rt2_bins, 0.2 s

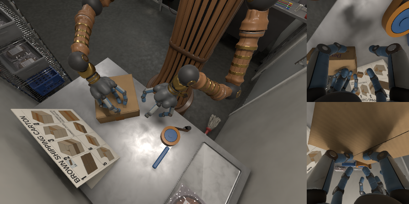R 713 -78 1004, -2 61 -79, -73 53 43, 49, tips 0 -33 178, 34 1 178, 0 36 179, -36 0 178. L 621 87 1028, 30 -29 -91, 3 96 -29, 99, tips 0 59 179, 59 0 179, 0 -60 179, -59 0 179. Base. Camera 904 208 1700, -41 -18 -89, -56 82 9

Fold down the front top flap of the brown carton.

0 128 128 128 128 128 128 173 128 126 128 129 128 128 128 128 128 128 128 128 143 146 127 122 153 182 125 128 128 128 128 128 128 128 128 128 128 128 128 128 128 128
